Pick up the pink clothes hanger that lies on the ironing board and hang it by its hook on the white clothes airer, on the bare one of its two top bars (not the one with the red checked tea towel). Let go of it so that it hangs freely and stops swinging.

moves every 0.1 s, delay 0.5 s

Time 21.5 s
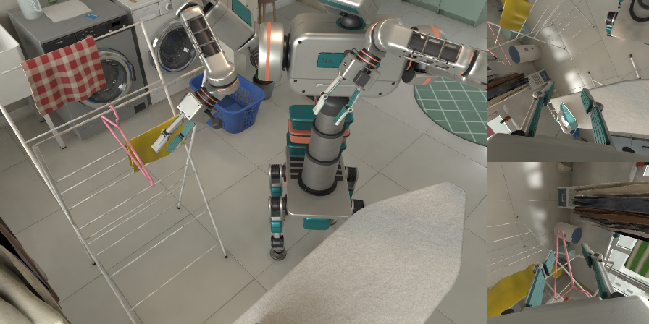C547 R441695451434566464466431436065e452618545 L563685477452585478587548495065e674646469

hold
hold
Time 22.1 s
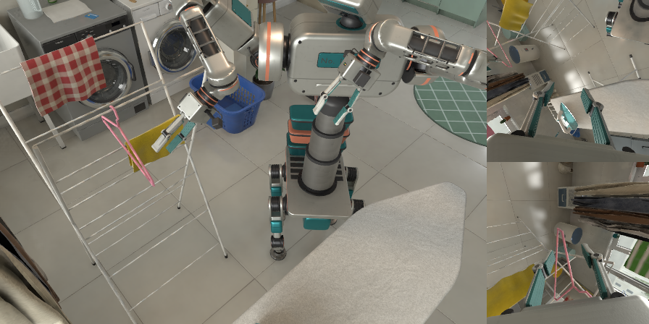C547 R441695451434566464466431436065e452619545 L563685477452585478587548495065e674646469

done
